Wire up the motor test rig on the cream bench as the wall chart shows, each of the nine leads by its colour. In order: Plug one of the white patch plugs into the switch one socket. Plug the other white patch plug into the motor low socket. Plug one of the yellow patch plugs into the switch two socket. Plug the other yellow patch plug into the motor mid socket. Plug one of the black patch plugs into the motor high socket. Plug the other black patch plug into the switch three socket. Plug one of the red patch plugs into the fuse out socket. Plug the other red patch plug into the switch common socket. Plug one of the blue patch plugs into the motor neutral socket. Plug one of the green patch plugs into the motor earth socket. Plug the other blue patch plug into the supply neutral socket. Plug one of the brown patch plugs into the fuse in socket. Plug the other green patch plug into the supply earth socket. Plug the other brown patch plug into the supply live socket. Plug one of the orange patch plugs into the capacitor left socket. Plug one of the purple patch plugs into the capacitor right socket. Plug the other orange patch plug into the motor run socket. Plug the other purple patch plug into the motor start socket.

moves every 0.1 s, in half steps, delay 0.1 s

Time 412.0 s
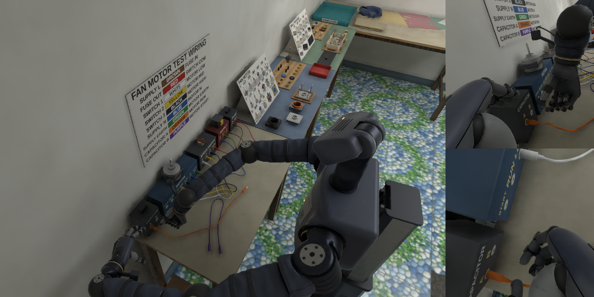C545 R443773413429560462533575557011t518528607i517566608m506544574r490541566l479539560e531710459 L431753379536580548514547413096t515512623i521394624m504394625r487393622l472396602e488713318

R537486489511470492500
R527488491514470492500
R523490492514470495500
R523492495514470497500
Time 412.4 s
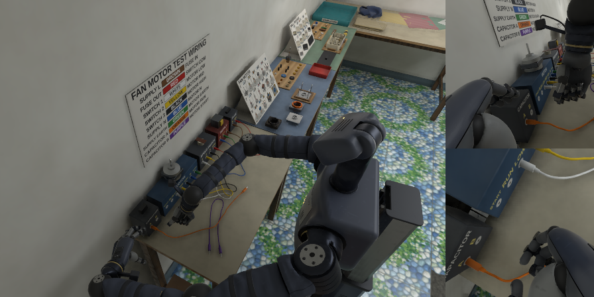C545 R452770410442567454522567570011t518528607i517566608m506544574r490541566l479539560e532706465 L431753379536580548514547413096t515512623i521394624m504394625r487393622l472396602e488713318

R524494496516470496500
R523496495516468496500
R521496493514468497500
R520496495513470499500
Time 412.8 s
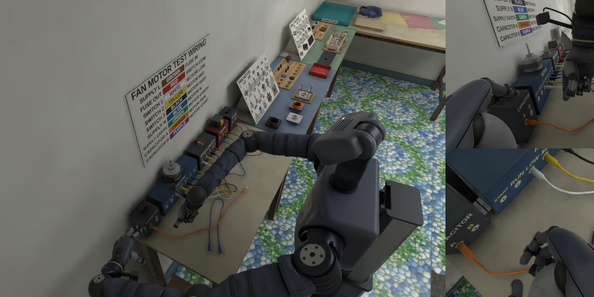C545 R457770409455574450506558581011t518528607i517566608m506544574r490541566l479539560e532703467 L431753379536580548514547413096t515512623i521394624m504394625r487393622l472396602e488713318

R521496496514470500500
R521498496514470500500
R521498493513470502500
R524500491513470502500
